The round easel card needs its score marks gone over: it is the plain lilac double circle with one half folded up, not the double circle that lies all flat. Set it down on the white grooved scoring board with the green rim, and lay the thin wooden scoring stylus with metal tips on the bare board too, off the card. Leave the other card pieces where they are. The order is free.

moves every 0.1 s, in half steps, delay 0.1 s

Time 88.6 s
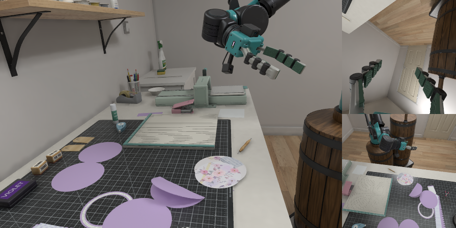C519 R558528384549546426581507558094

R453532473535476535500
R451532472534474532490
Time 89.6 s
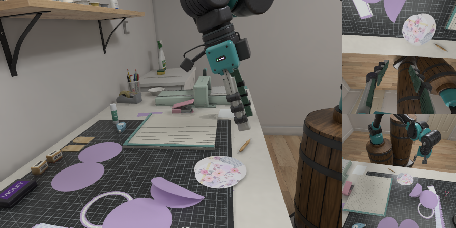C519 R530547369526597498534493594059

R452528475533466528500
R453528473535466526492
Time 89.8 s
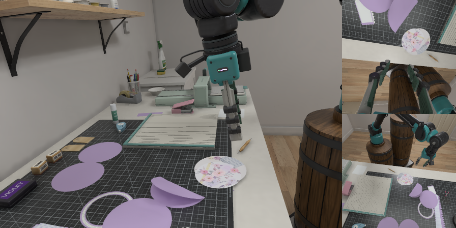C519 R525551366516598513523484596051

R453528473535466524500
R453528473535466524492
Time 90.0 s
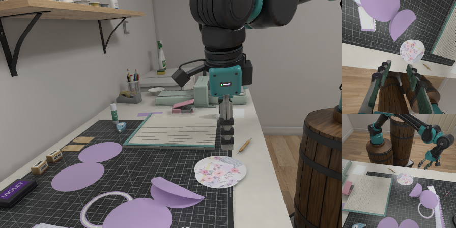C519 R520554363504596527512473595045

R452530475535466524500
R455530473535468524493
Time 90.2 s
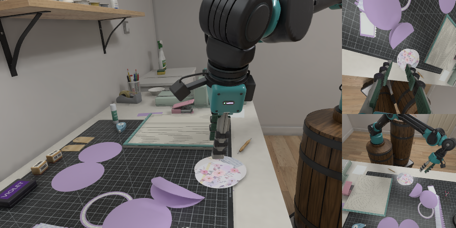C519 R514557360491592539503461592038

R454534475538468523500
R456540476538468523497
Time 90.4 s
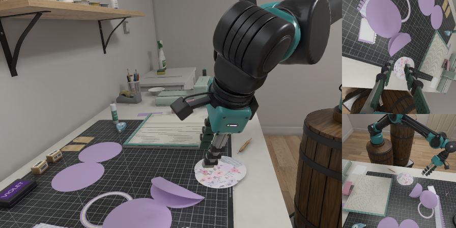C519 R509561357478584549496449586033

R466552480536470521500
R478562489533474518500
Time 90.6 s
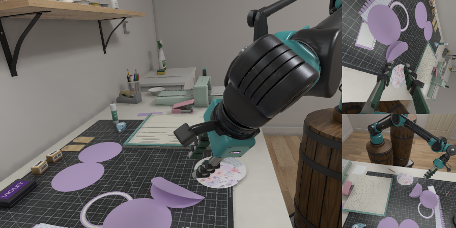C519 R504566355465574557491437577030

R489564493527480516500
R496560499522484513500
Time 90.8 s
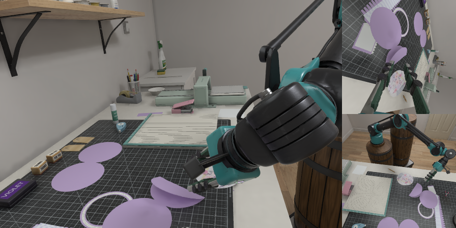C519 R502573354456565562488427567030

R500542500513490507500
R502518500
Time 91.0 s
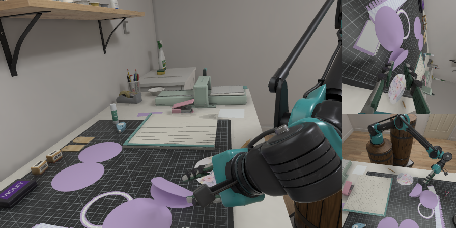C519 R501580354449558564488422561030

R502502500
hold
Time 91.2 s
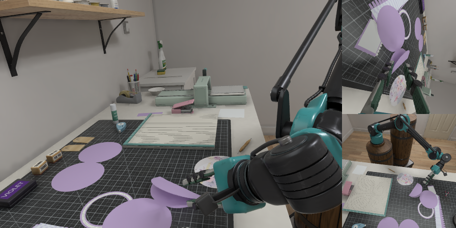C519 R501581354449557564488421561030

hold
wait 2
R502494502
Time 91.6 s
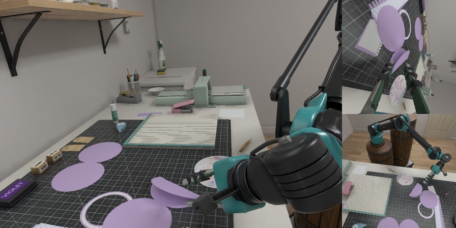C519 R501581354449558564488422561030

hold
hold
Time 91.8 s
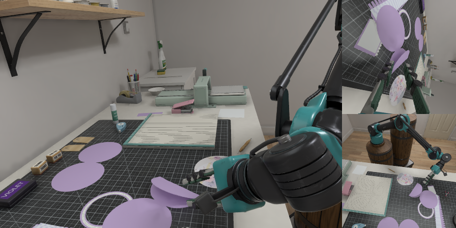C519 R501581354449558564488422561030

R502498502
R493510511
R485522521
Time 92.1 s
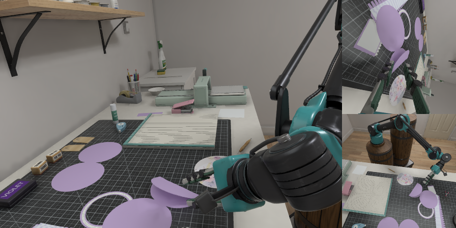C519 R501581354449558564488422561030

R480520524
R483510523502500498500
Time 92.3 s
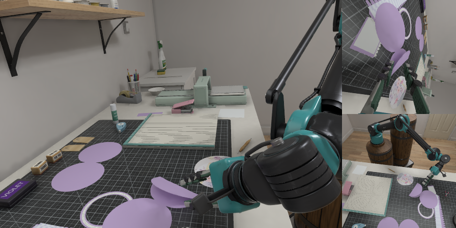C519 R499583356449558564488422561030

R484502523
R484500523500500500500
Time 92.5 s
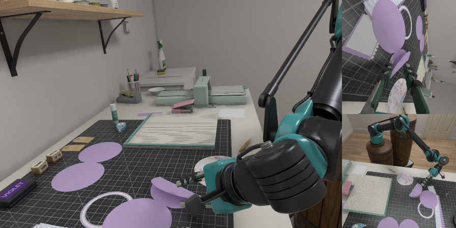C519 R497585359449557564487421560030

R485500521
R487500520
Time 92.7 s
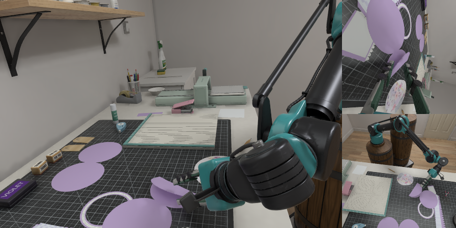C519 R495585361450557565487421560030

R493498513
hold
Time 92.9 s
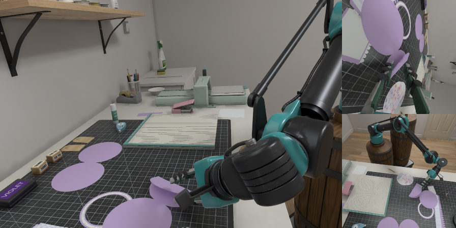C519 R493586363450557565487421560030

hold
R502496500500500500470
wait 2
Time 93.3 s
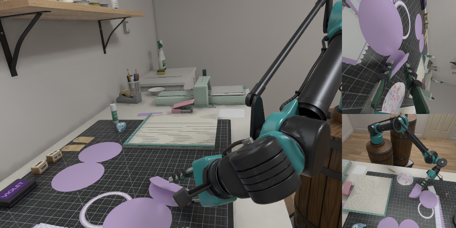C519 R493586364450557564487421560030

hold
hold
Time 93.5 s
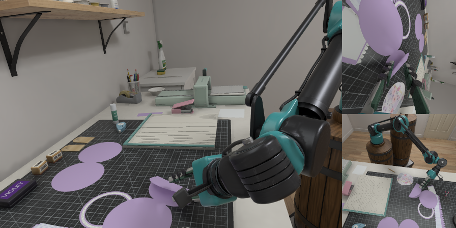C519 R493586364450557565487421560026

hold
hold
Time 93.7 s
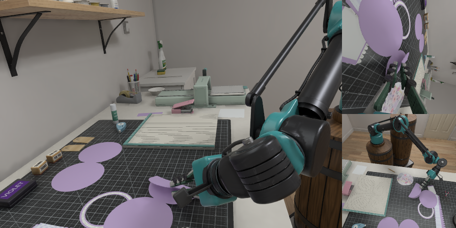C519 R493586364450557565487421560003

hold
hold
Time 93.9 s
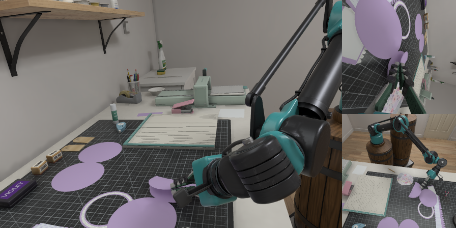C519 R493586364450557565487421560001

hold
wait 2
R490472510
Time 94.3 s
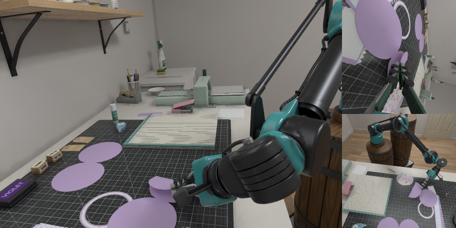C519 R493586364450557564487421560001

R477446519
R472434522
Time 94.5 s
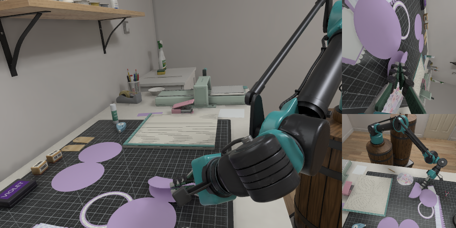C519 R492584365450557565487421560001

R471432518
R466426513
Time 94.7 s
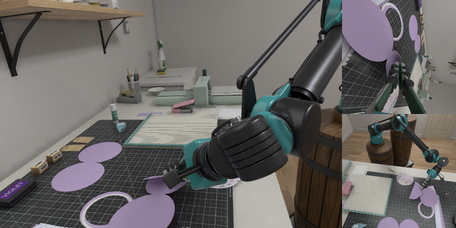C519 R489577367450558565487421560001

R461418510
R460412505
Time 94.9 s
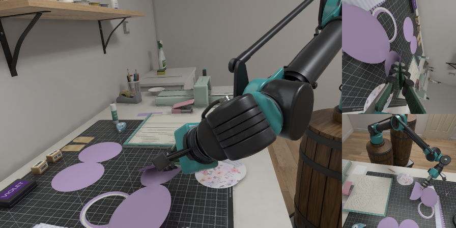C519 R485569368450558564487421561001

R465410502
R479416503
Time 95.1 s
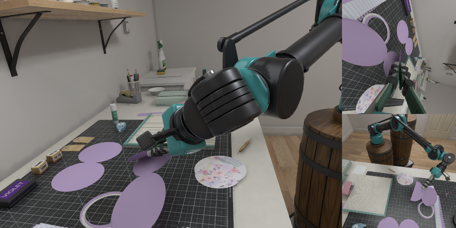C519 R480559369450558565487422561001

R492424506
R503436515500498502500
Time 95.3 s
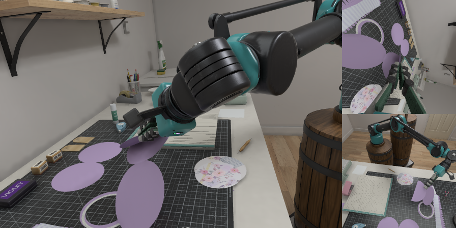C519 R477550369450558564487422561001

R507448530500496500500
R509460561498494498500
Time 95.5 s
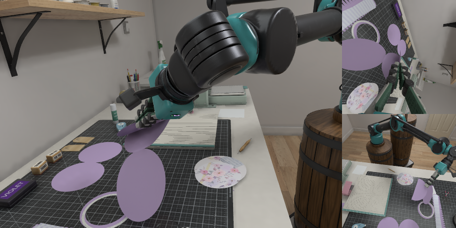C519 R477543371450558564487422561001

R506470590498492498500
R505482606497490495500
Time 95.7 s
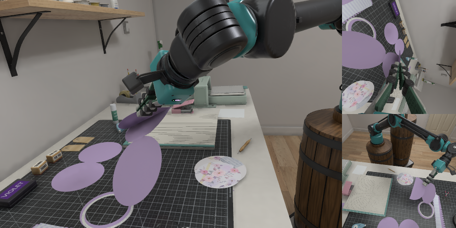C519 R478539377449559563485422561001

R502490607497488495500
R500494609497488495500
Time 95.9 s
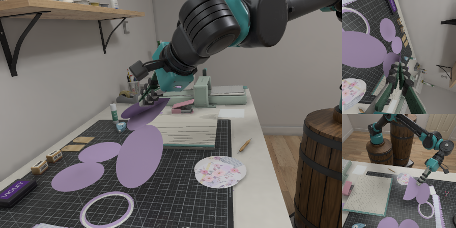C519 R478537389448560560481423561001

R502494607497490495500
R502494607497490497500
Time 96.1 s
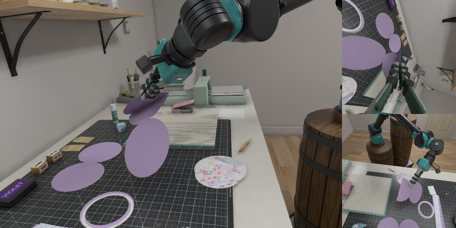C519 R478537401446562557477424561001

R500494607498490500500
R500494609498490500500
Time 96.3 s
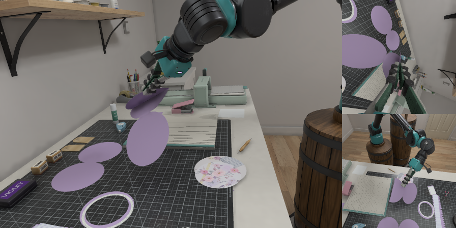C519 R478536413444563554474425561001

R500494607498490500500
R502494607500490500500
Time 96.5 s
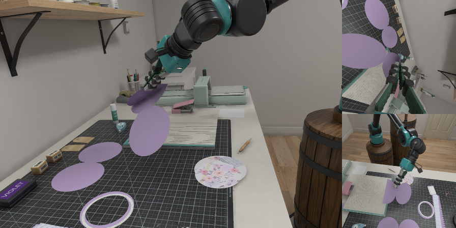C519 R477536425442564551471425560001

R502494607502490500500
R502494609500490502500
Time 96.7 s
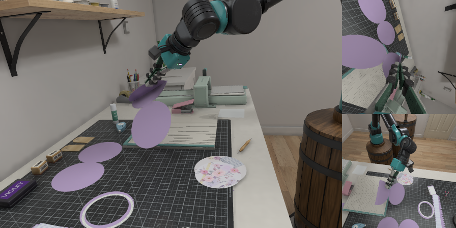C519 R477536437440564549469426559001

R500494609501490504500
R500494607501490504500
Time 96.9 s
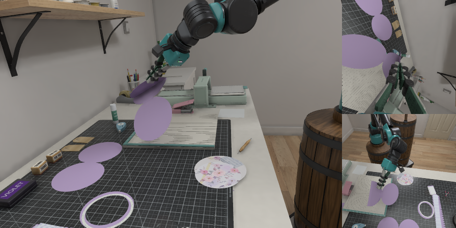C519 R477536449438563546467425558001

R502494607503492505500
R502496607503492505500
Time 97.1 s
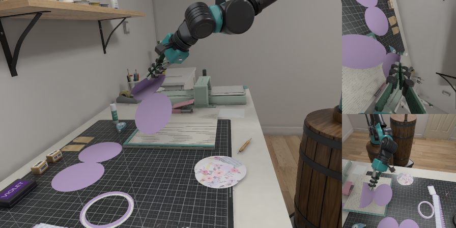C519 R476536461435562544466425556001

R502502601503492505500
R503520585503494505500
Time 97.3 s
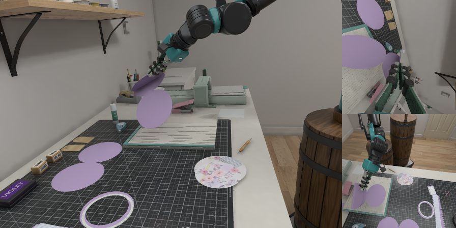C519 R476535473433560543466423554001

R504536564503496505500
R504544536
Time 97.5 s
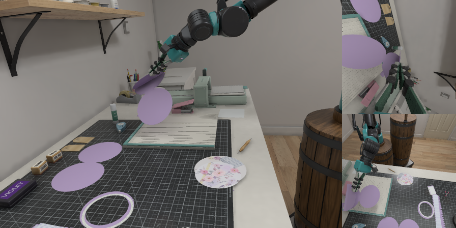C519 R476538483430559541466422553001

R507546514
R515554506
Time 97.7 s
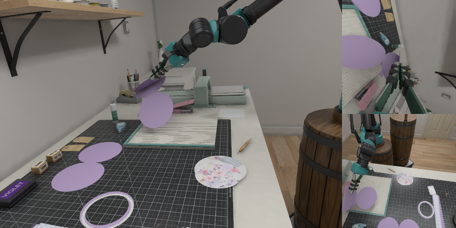C519 R476543487429558541466422552001

R524566510
R530568513
